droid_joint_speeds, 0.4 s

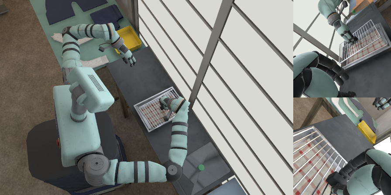R joints 95 42 -65 91 -92 79 117, 501 26 73, -2 -1 -100, -27 96 0, 8, tips 11 31 104, 15 51 105, 4 52 105. L joints 4 81 43 135 134 -85 19, 384 283 169, 9 -11 -99, -63 76 -15, 22, tips 13 -22 104, 18 -56 105, 3 -57 105. Torso joints 130. Base. Camera 270 -467 1308, 12 42 -90, 96 -28 -1

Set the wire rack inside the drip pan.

[0.01, -0.07, -0.02, -0.03, -0.02, -0.02, 0.02, 1.00, 0.000, 0.000, 0.000, 0.000, 0.000, 0.000, 0.000, 0.003, 0.000, 0.00, 0.00, 0.00, 0.00, 0.00, 0.00, 0.00, 0.73, 0.000, 0.000, 0.000, 0.000, 0.000, 0.000, 0.000, 0.000, 0.000, 0.000, 0.000, 0.000, 0.000]
